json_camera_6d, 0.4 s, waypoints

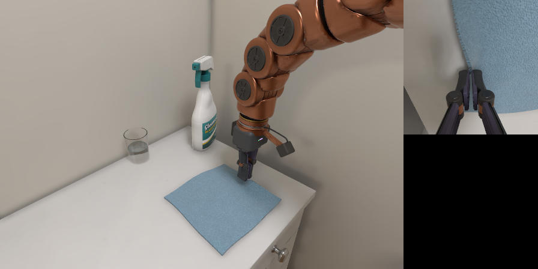R 106 94 648, -4 86 50, -76 30 -58, 3. Camera 1326, -1 -84 -54
{"arm": {"position": [0.106, 0.094, 0.648], "rotation": [0.653, 0.405, -0.640, -0.756, 0.302, -0.581], "gripper": 0.003}}

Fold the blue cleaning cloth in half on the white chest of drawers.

{"arm": {"position": [0.061, 0.098, 0.604], "rotation": [0.661, 0.398, -0.636, -0.751, 0.356, -0.557], "gripper": 0.005}}
